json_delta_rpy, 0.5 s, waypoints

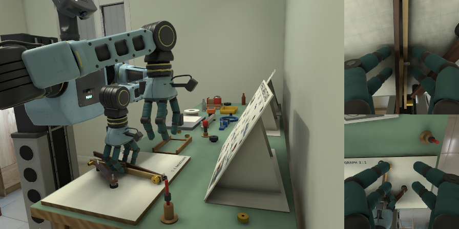R 431 -242 166, 0 0 -100, -19 -98 0, 34, tips 18 -25 131, 19 25 131, -19 25 131, -19 -25 131. L 261 -125 23, -3 10 -99, -39 -92 -8, 30, tips 19 23 131, 19 -23 131, -19 -23 131, -19 23 131. Base. Camera 585 -805 326, -22 96 -20, 98 21 -5

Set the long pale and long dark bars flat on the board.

{"right": {"position": {"x": -0.1, "y": 0.8, "z": 0.3}, "rotation": {"roll": -0.1, "pitch": 0.0, "yaw": 0.4}, "thumb": {"thumb_x": 0.0, "thumb_y": 0.0, "thumb_z": 0.9}, "index": {"index_x": 0.0, "index_y": 0.3, "index_z": 0.7}, "middle": {"middle_x": 0.0, "middle_y": 0.4, "middle_z": 0.1}, "ring": {"ring_x": 0.0, "ring_y": 0.2, "ring_z": 0.1}}, "left": {"position": {"x": -0.2, "y": -0.5, "z": -0.8}, "grip": 0.19, "thumb": {"thumb_x": 0.0, "thumb_y": -5.0, "thumb_z": 0.0}, "index": {"index_x": 0.0, "index_y": 4.0, "index_z": 0.0}, "middle": {"middle_x": 0.0, "middle_y": 4.0, "middle_z": 0.0}, "ring": {"ring_x": 0.0, "ring_y": -4.0, "ring_z": 0.0}}}
